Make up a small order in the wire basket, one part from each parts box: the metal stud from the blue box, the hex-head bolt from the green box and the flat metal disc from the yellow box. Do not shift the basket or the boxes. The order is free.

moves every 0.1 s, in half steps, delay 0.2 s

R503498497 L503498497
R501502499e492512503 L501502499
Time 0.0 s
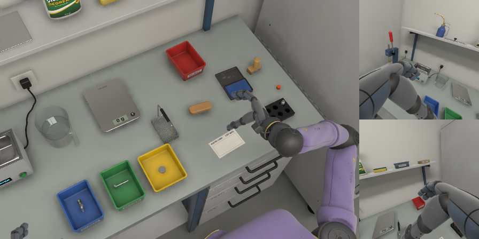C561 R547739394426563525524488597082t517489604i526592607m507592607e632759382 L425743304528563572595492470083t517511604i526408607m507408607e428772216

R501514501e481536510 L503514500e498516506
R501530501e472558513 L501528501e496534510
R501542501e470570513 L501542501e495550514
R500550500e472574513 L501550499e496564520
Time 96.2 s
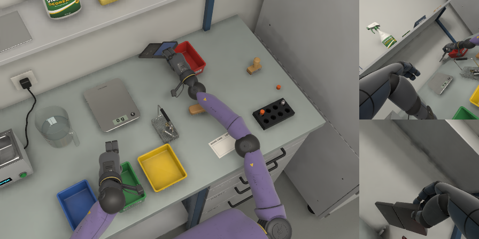C561 R497813502456545578472411535010t517529605i526554607m507554607e574822405 L459783373491589545519545413083t516511604i526408607m507408607e429794281

hold
R501502496
R498506496
R496508496
R496506496
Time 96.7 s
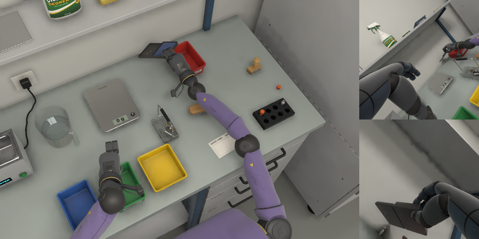C561 R497814502456545578472411535010t517529605i526554607m507554607e574822405 L459783373491589545519546413083t516511604i526408607m507408607e429794281

R498504496
hold
hold
R502496494500500500500
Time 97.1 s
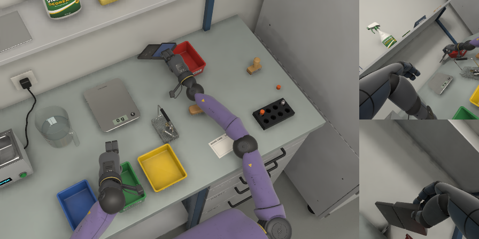C561 R496816502456545578472411535010t517529605i526554607m507554607e573824405 L459783373491589545519545413083t516511604i526408607m507408607e429794281

hold
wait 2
R502498494497500500500
R501498496
R501498496499500499500
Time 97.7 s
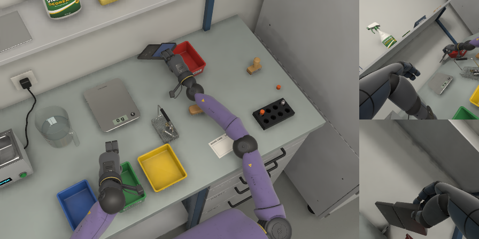C561 R496816502456545578472411536010t517529605i526554607m507554607e573824405 L459783373491589545519545413083t516511604i526408607m507408607e429794281

hold
R504498496
R504500496
hold
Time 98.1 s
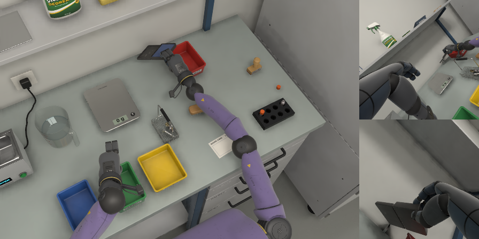C561 R496816502457547577471412537010t517529605i526554607m507554607e572824404 L459783373491589545519545413083t516511604i526408607m507408607e429794281

R505498491
R509496484
R514492478
R518490473
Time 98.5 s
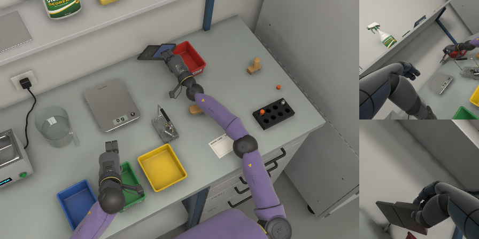C561 R496817501457547577471412537010t517529605i526554607m507554607e573823405 L459783373491589545519545413083t516511604i526408607m507408607e429794281

R517484472
R515478474
R513472477
R512470481e513492498
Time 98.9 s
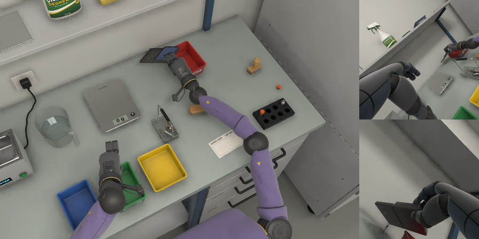C561 R499815496457546577472412537010t517529605i526554607m507554607e581818405 L459783373491589545519545413083t516511604i526408607m507408607e429794281

R508470485e505494497
R508476491e499496499
R502484494
hold
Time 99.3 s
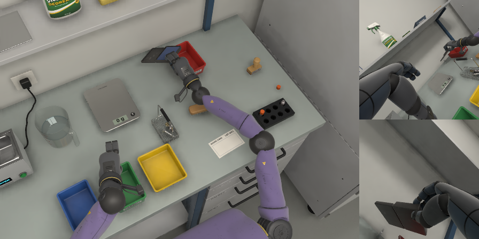C561 R501809493457547577472412537010t517529605i526554607m507554607e586814404 L459783373491589545519546413083t516511604i526408607m507408607e429794281

hold
hold
hold
Rt503524490m500489495
R500498497
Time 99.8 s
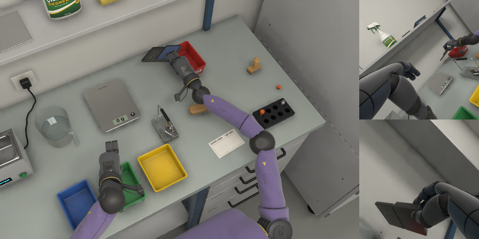C561 R501808493457547577471412537010t517529605i526554607m507554607e586813404 L459783373491589545519545413083t516511604i526408607m507408607e429794281

hold
hold
hold
hold
hold
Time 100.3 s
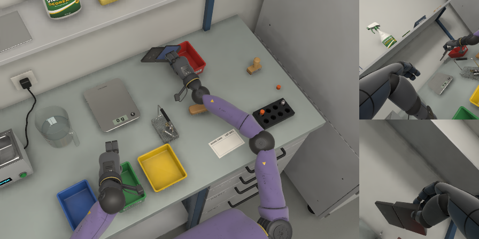C561 R501808493457547577471412537010t517529605i526554606m507554606e586814404 L459783373491589545519545413083t516511604i526408607m507408607e429794281

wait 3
R499498499
R496498499500502497500
R493500499500504497500
R493498499500504497500
R493500499500504497500e479514500
R494498498500504497500e480516504
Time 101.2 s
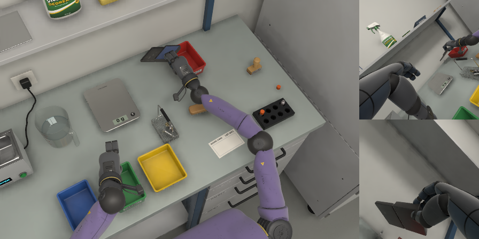C561 R500809493459547578471412538010t517529605i526554606m507554606e584813403 L459783373491589545519545413083t516511604i526408607m507408607e429794281

R494500498e480512501
R494500500499504499500
R494498500500504497500
R494498498500504497500
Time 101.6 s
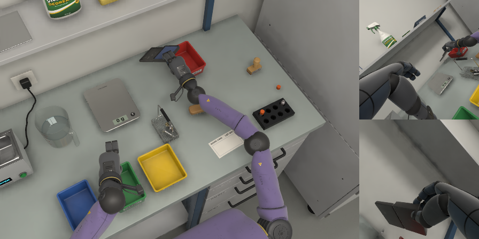C561 R498809494461549578470413539010t517529605i526554606m507554606e581814403 L459783373491589544519545413083t516511604i526408607m507408607e429794281

R494500498e476514503
R493500499501504499500e476520503
R494502500500504497500e476518500
R494500498500504497500
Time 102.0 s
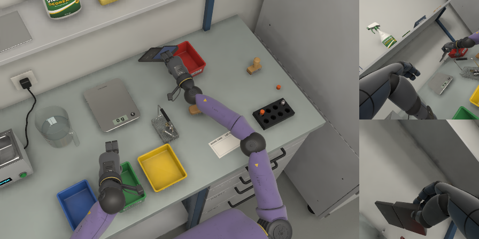C561 R496810494464550579470414541010t517529605i526554606m507554606e577815403 L459783373491589545519545413083t516511604i526408607m507408607e429794281

R494498498
R494500498500502497500
R496500499500504497500
R494498498500504497500e474520499
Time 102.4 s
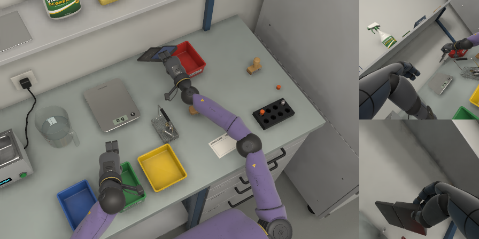C561 R494811495467551580469415542010t517529605i526554606m507554606e574816402 L459783373491589545519546413083t516511604i526408607m507408607e429794281

R496500499500504497500e475524502
R496500499
R494500498501504499500
R494498498500504497500
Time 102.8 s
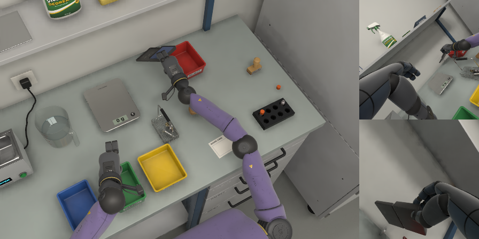C561 R493811495471552580468416543010t517529605i526554606m507554606e571818402 L459783373491589545519545413083t516511604i526408607m507408607e429794281

R494500498500504497500
R497500497
R500500497
hold
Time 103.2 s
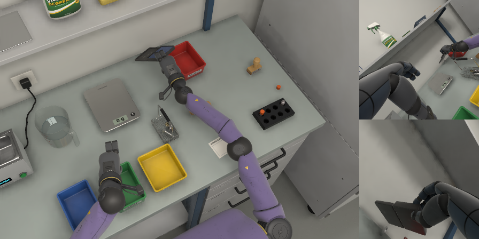C561 R491812496474553581468416544010t517529605i526554606m507554606e566820400 L459783373491589545519545413083t516511604i526408607m507408607e429794281

R504498496500500500500
hold
hold
hold
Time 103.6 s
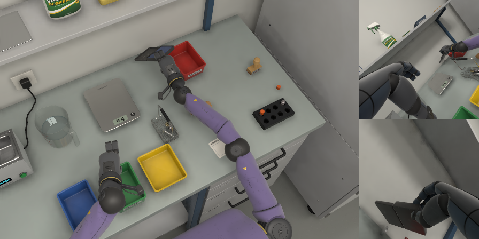C561 R490812496475553581468416545010t517529605i526554606m507554606e564821400 L459783373491589545519545413083t516511604i526408607m507408607e429794281

R505496494
hold
R508496497500498500500
R508498499499496499500
R508498499
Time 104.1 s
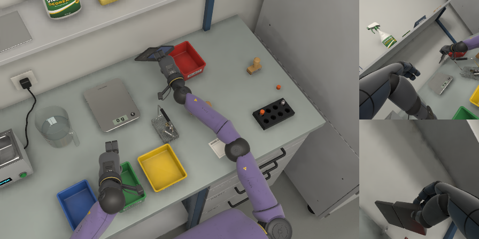C561 R490812496475553581468417545010t517529605i526554606m507554606e565820400 L459783373491589545519545413083t516511604i526408607m507408607e429794281

R508498497501498499500
R508498497501496499500
R510496498499496499500
R508496497499496499500
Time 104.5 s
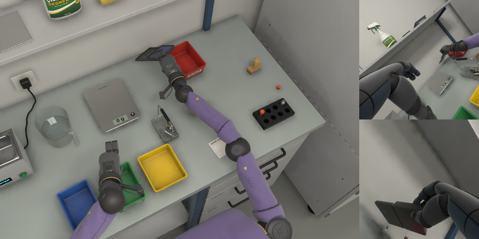C561 R491812497473554580466417544010t517529605i526554606m507554606e565820400 L459783373491589545519545413083t516511604i526408607m507408607e429794281

R508496497
R507498498500496500500
R507500498499496499500
R508498497
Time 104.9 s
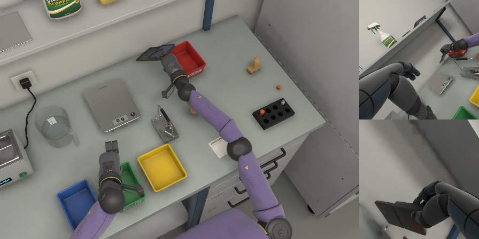C561 R492812498472555579464418544010t517529605i526554606m507554606e566820401 L459783373491589545519545413083t516511604i526408607m507408607e429794281

R508496497501496499500
R508496497
R510498498499498499500
R508498497499496499500
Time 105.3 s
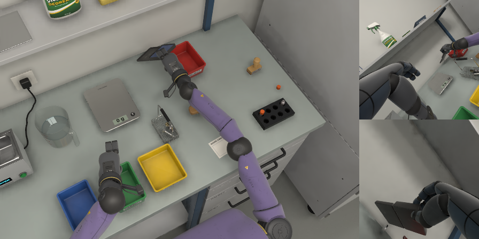C561 R493812498470555578462418543010t517529605i526554606m507554606e567820401 L459783373491589545519545413083t516511604i526408607m507408607e429794281

R507498495
hold
hold
hold
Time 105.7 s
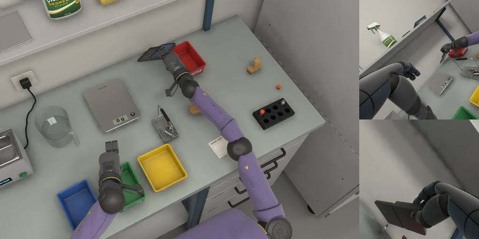C561 R494812499469556577460419543010t517529605i526554606m507554606e567821401 L459783373491589545519545413083t516511604i526408607m507408607e429794281

hold
R504502490
R505504486
R505502486
